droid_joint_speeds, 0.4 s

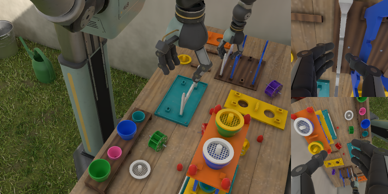R joints 158 45 -131 127 -74 42 -5, 399 -249 475, 0 0 -100, -97 23 0, 53, tips 0 -37 145, 23 34 146, 0 34 146, -23 34 146. L joints 87 64 -122 102 -59 -6 -54, 420 399 69, -6 0 -100, 100 0 -6, 24, tips 0 21 144, 23 -20 146, 0 -20 146, -23 -20 146. Torso joints 770. Base. Camera 553 -768 943, -31 62 -72, 90 43 -1

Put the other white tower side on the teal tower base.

[0.00, 0.00, 0.00, 0.00, 0.00, 0.00, 0.00, 0.58, 0.000, 0.000, 0.000, 0.000, 0.000, 0.000, 0.000, 0.000, 0.000, 0.000, 0.000, 0.000, 0.00, 0.00, 0.00, 0.00, 0.00, 0.00, 0.00, 0.89, 0.000, -0.009, 0.000, 0.000, 0.013, 0.001, 0.000, 0.013, 0.001, 0.000, 0.013, 0.001, 0.000, 0.000, 0.000, 0.000]
